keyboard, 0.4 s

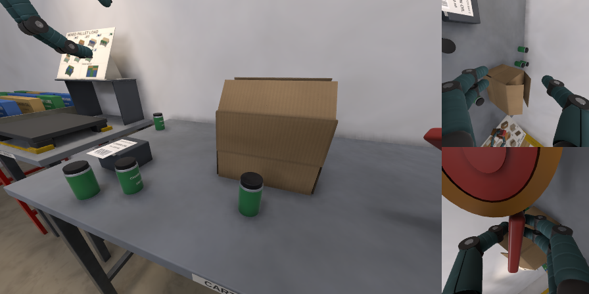R 399 129 180, -1 30 95, -46 85 -27, 16, tips 0 -16 145, 12 18 147, -12 16 146. L -218 -75 321, 36 60 72, 26 -80 54, 86, tips 0 52 146, 12 -51 147, -12 -51 146. Base. Head 0 26. Camera 1069, 0 44 90, 100 0 0

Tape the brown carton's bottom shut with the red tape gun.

R> x15 thumb 0 -1 1 index 0 -1 0 middle 0 1 1 B 31 68 -7.2
